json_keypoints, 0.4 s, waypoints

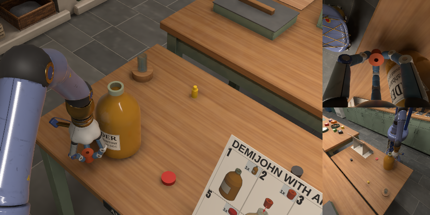R 538 77 54, 1 0 -100, 91 -41 1, 26, tips 0 -22 145, 18 12 146, -17 9 145. Base. Camera -174 -369 1080, 67 21 -71, 31 -95 2
{"arm": {"points": [537.1, 76.6, 174.3, 517.2, 86.5, 54.1, 559.5, 67.4, 54.5], "thumb": [0.0, -22.0, 145.5], "index": [18.4, 12.1, 145.8], "middle": [-17.2, 9.2, 144.6]}, "base": [0.0, 0.0, 0.000]}

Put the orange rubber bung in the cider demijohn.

{"arm": {"points": [536.3, 76.0, 202.8, 523.0, 82.7, 82.7, 551.6, 69.8, 82.9], "thumb": [0.0, -3.1, 135.9], "index": [-4.8, -4.2, 130.8], "middle": [3.9, -1.9, 132.0]}}
